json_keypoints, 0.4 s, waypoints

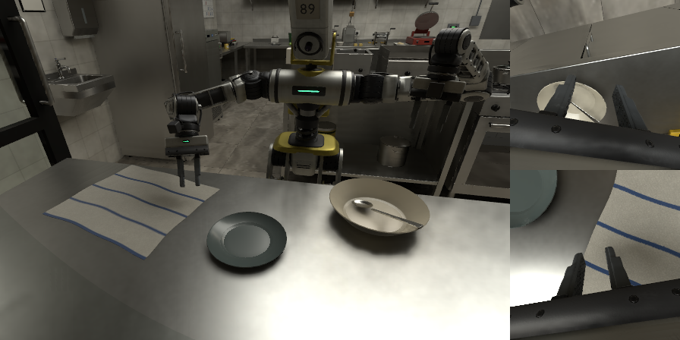R 557 -278 62, 52 19 -83, 34 -94 0, 29. L 343 326 185, 15 -7 -99, 42 91 0, 52. Camera 1146 39 453, -85 -20 -48, -22 98 -1
{"right": {"points": [494.0, -300.5, 161.5, 548.1, -254.5, 61.7, 564.9, -300.6, 61.7]}, "left": {"points": [324.8, 334.4, 303.0, 358.5, 358.5, 184.8, 328.0, 293.3, 184.7]}}

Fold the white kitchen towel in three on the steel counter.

{"right": {"points": [503.8, -298.4, 136.5, 558.9, -255.3, 36.7, 573.7, -295.3, 36.7]}, "left": {"points": [324.5, 334.5, 303.4, 357.6, 358.5, 185.0, 327.6, 293.1, 185.2]}}
